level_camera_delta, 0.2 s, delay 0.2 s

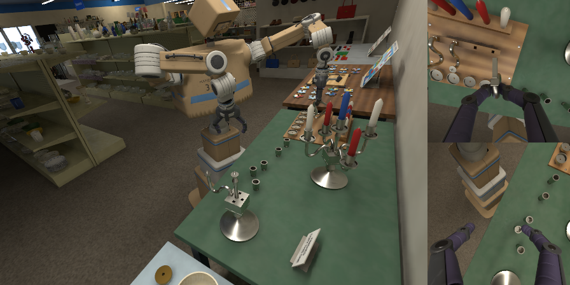R 22 421 759, 6 93 36, 98 0 -19, 85, tips 0 -52 146, 0 50 148. L 476 450 994, 0 100 0, -32 0 -95, 0, tips 0 1 141, 0 -4 146. Base. Camera 637, -6 53 85, 99 12 0

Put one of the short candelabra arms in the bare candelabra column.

R538504516512522496496t500505500i500498499 L483496487500493500500t500477484i500541465 B500500500
